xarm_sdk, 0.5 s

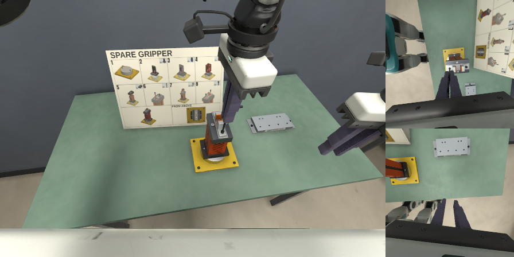R 335 -349 1003, 1 0 -100, -6 -100 0, 24. L 394 -84 1062, 1 0 -100, 98 19 1, 4. Base. Head 0 54. Camera 142 0 1360, 58 0 -81, 0 -100 0
right.set_servo_cartesian([334.5, -348.6, 1003.0, -180.0, -0.3, -3.6])
right.set_gripper_position(162)
left.set_servo_cartesian([394.2, -84.4, 1062.0, 179.7, 0.0, 100.7])
left.set_gripper_position(29)
base.move(0.0, 0.0, 0.0)
head.move(0.1, 54.4)

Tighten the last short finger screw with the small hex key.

right.set_servo_cartesian([334.7, -348.7, 1003.0, -180.0, -0.3, -3.6])
left.set_servo_cartesian([391.8, -83.2, 1059.4, 180.0, -0.2, 38.4])
left.set_gripper_position(0)
head.move(0.1, 54.3)
